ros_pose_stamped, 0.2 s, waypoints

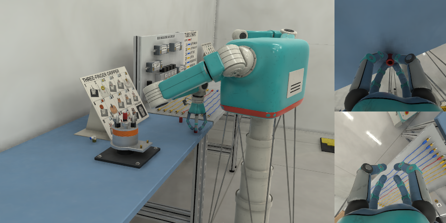R 315 -360 227, 0 0 -100, 97 23 0, 26, tips 0 -20 123, 20 0 123, 0 20 123, -20 0 123. L 282 99 24, 0 0 -100, 52 -85 0, 16, tips 0 15 123, 16 0 123, 0 -14 124, -17 0 123. Base. Camera -556 1462 536, 57 -77 -26, -80 -60 3
right_pose: {position: {x: 0.3147, y: -0.3596, z: 0.2270}, orientation: {x: 0.621, y: 0.784, z: -0.001, w: 0.000}}
right_gripper: {position: 0.0264}
right_thumb: {thumb_x: 0.0000, thumb_y: -0.0198, thumb_z: 0.1227}
right_index: {index_x: 0.0198, index_y: 0.0000, index_z: 0.1231}
right_middle: {middle_x: 0.0000, middle_y: 0.0200, middle_z: 0.1229}
right_ring: {ring_x: -0.0203, ring_y: 0.0000, ring_z: 0.1235}
left_pose: {position: {x: 0.2817, y: 0.0992, z: 0.0243}, orientation: {x: 0.963, y: 0.270, z: 0.002, w: 0.001}}
left_gripper: {position: 0.0157}
left_thumb: {thumb_x: 0.0000, thumb_y: 0.0149, thumb_z: 0.1234}
left_index: {index_x: 0.0164, index_y: 0.0000, index_z: 0.1232}
left_middle: {middle_x: 0.0000, middle_y: -0.0141, middle_z: 0.1236}
left_ring: {ring_x: -0.0174, ring_y: 0.0000, ring_z: 0.1231}
base: {forward: 0.0000, left: 0.0000, turn_left: 0.000}

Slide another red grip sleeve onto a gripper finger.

right_gripper: {position: 0.0268}
right_thumb: {thumb_x: 0.0000, thumb_y: -0.0197, thumb_z: 0.1227}
right_index: {index_x: 0.0206, index_y: 0.0000, index_z: 0.1237}
right_middle: {middle_x: 0.0000, middle_y: 0.0203, middle_z: 0.1230}
right_ring: {ring_x: -0.0202, ring_y: 0.0000, ring_z: 0.1235}
left_gripper: {position: 0.0114}
left_thumb: {thumb_x: 0.0000, thumb_y: 0.0124, thumb_z: 0.1232}
left_index: {index_x: 0.0128, index_y: 0.0000, index_z: 0.1231}
left_middle: {middle_x: 0.0000, middle_y: -0.0127, middle_z: 0.1236}
left_ring: {ring_x: -0.0125, ring_y: 0.0000, ring_z: 0.1231}
